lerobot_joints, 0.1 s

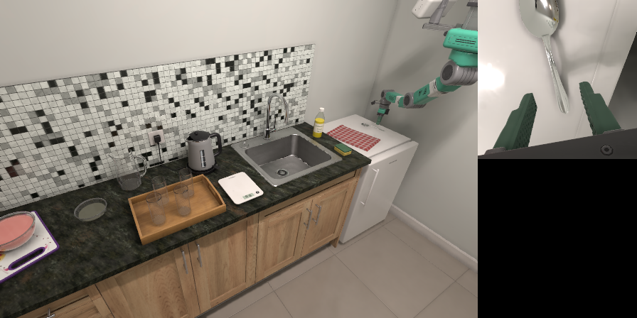R joints 35 41 -3 40 2 -81 -56, 499 -330 914, 0 0 -100, 40 -92 0, 50. Torso joints 395. Base. Camera -574 1541 1837, 72 -40 -57, -49 -87 -1
{"j1.pos": 34.5, "j2.pos": 41.3, "j3.pos": -2.7, "j4.pos": 40.1, "j5.pos": 1.8, "j6.pos": -81.4, "j7.pos": -56.3, "grip.pos": 45, "t1.pos": 394.9, "forward.pos": 0.0, "left.pos": 0.0, "turn_left.pos": 0.0}

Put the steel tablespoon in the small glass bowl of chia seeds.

{"j1.pos": 34.7, "j2.pos": 39.9, "j3.pos": -2.8, "j4.pos": 45.8, "j5.pos": 1.8, "j6.pos": -85.7, "j7.pos": -56.2, "grip.pos": 45, "t1.pos": 376.4, "forward.pos": 0.0, "left.pos": 0.0, "turn_left.pos": 0.0}
